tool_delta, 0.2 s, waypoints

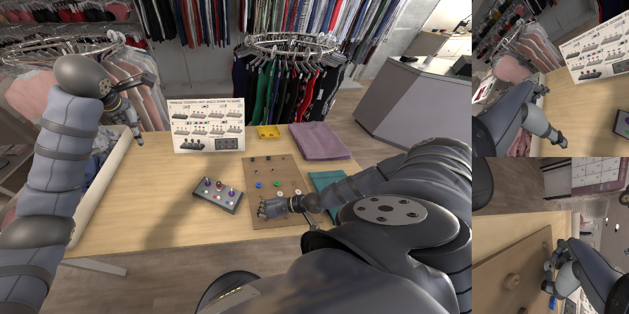R 124 669 307, -34 74 58, -88 -3 -47, 10, tips 18 29 107, 18 64 108, 6 44 65, -10 42 58, -21 40 53. L -305 307 391, 0 100 0, 47 0 -88, 96, tips 15 12 123, 21 -106 124, 4 -106 125, -13 -107 122, -28 -104 102. Base. Camera 685, 0 74 67, 100 0 0

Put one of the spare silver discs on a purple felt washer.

R499500497500500500490t500504498i501495498m500500501r500500500l500500500 L500500500 B500500500
